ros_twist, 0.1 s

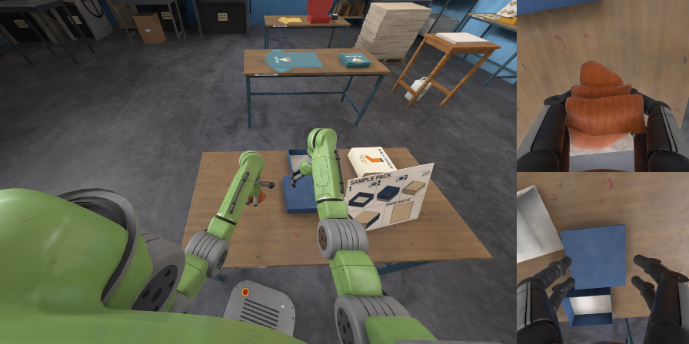R 584 -51 195, 0 0 -100, -26 97 0, 90, tips 18 -53 147, 18 53 147, -18 53 147, -18 -53 147. L 472 163 131, 0 0 -100, -99 -16 0, 24, tips 18 24 146, 18 -16 147, -18 -19 147, -18 18 147. Base. Camera 104 24 838, 58 18 -79, 30 -96 0

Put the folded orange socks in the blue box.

right_twist: {linear: {x: 0.000, y: 0.000, z: 0.000}, angular: {x: 0.00, y: 0.00, z: 0.00}}
right_gripper: {position: 0.090}
right_thumb: {thumb_x: 0.000, thumb_y: 0.000, thumb_z: 0.000}
right_index: {index_x: 0.000, index_y: 0.000, index_z: 0.000}
right_middle: {middle_x: 0.000, middle_y: 0.000, middle_z: 0.000}
right_ring: {ring_x: 0.000, ring_y: 0.000, ring_z: 0.000}
left_twist: {linear: {x: 0.003, y: 0.003, z: -0.002}, angular: {x: 0.00, y: 0.00, z: 0.00}}
left_gripper: {position: 0.022}
left_thumb: {thumb_x: 0.000, thumb_y: 0.000, thumb_z: 0.000}
left_index: {index_x: 0.000, index_y: 0.000, index_z: 0.000}
left_middle: {middle_x: 0.000, middle_y: 0.000, middle_z: 0.000}
left_ring: {ring_x: 0.000, ring_y: 0.000, ring_z: 0.000}
cmd_vel: {linear: {x: 0.023, y: -0.014}, angular: {z: 0.00}}
